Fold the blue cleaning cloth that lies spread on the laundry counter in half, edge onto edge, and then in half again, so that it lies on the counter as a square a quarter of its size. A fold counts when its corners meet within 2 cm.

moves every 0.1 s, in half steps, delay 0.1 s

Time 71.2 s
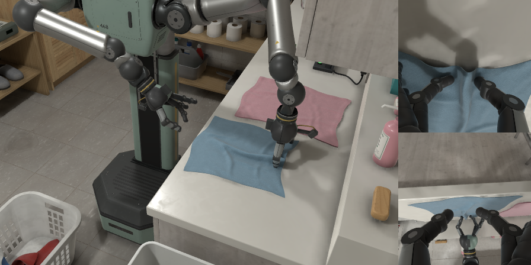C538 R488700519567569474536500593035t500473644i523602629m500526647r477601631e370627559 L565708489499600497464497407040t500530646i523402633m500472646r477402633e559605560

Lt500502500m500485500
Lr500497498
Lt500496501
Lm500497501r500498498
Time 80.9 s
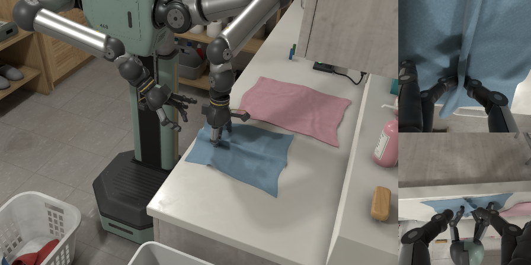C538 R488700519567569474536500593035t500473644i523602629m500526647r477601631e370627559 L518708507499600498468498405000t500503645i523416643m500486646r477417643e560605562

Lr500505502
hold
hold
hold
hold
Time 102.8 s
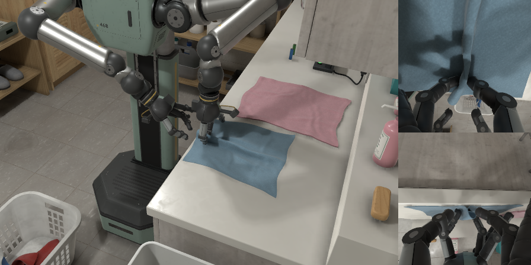C538 R492707517573565479524504597033t500474645i523601631m500525646r477599633e373633558 L510709512499600498465498406005t500511644i523397629m500489646r477400631e559605560

Lt500496500m500503501
Lt500495500m500503501
Lt500495500m500504501
Lt500499500m500501500
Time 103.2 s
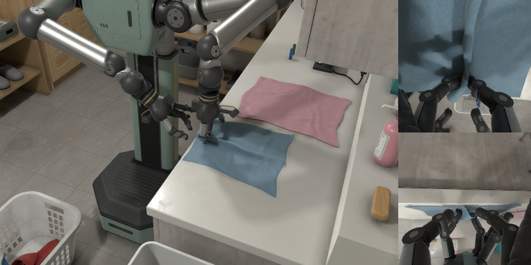C538 R492707517573565479524504597033t500474645i523601631m500525646r477599633e373633558 L510708512499600498465497406000t500509646i523397629m500491647r477400631e559605560

Lt500490495i500503502m500514494r500499499
Lt500481490i500506505m500525486r500502502
Lt500476487i500506505m500533480r500505504
Li500506505r500507505
Li500506505r500507505
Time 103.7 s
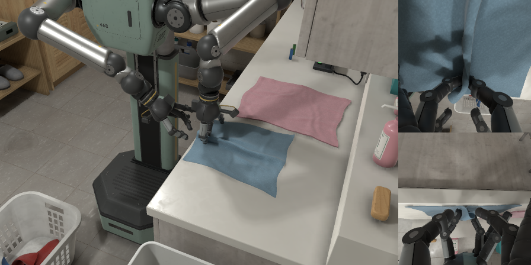C538 R492707517573565479524504597033t500474645i523601631m500525646r477599633e373633558 L510708512499600497465497406000t500509645i523403633m500492646r477403634e559605560

Li500507505r500507505
Li500507504r500507504
Li500507504r500507504
Li500507504r500505503
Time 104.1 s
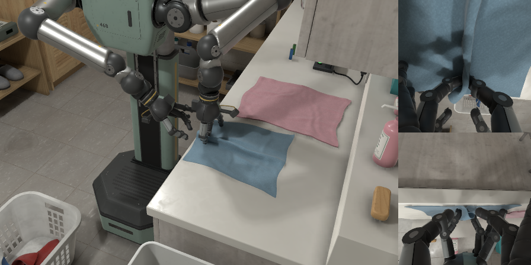C538 R492707517573565479524504597033t500474645i523601631m500525646r477599633e373633558 L510708512499600497465497406000t500509645i523412640m500492646r477414641e559605560

Li500507504r500506503
Li500507504
Li500507503
Lr500503501
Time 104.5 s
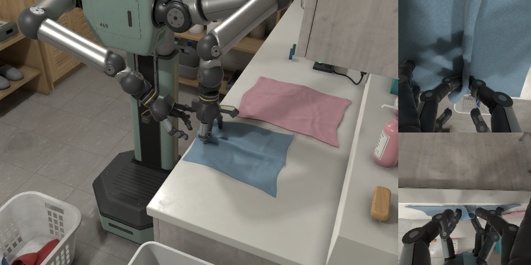C538 R492707517573565479524504597033t500474645i523601631m500525646r477599633e373633558 L510708512499600497465497406000t500509645i523420644m500492646r477419644e559605560

Lr500503501
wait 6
L500502504
L500498504
L500494504
L500492504
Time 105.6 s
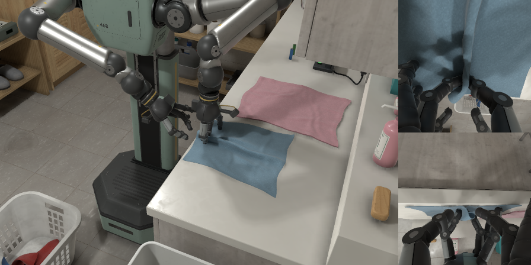C538 R492707517573565479524504597033t500474645i523601631m500525646r477599633e373633558 L510708512499600498465498406000t500509645i523423645m500492646r477422645e559605560

L500492504
hold
hold
hold
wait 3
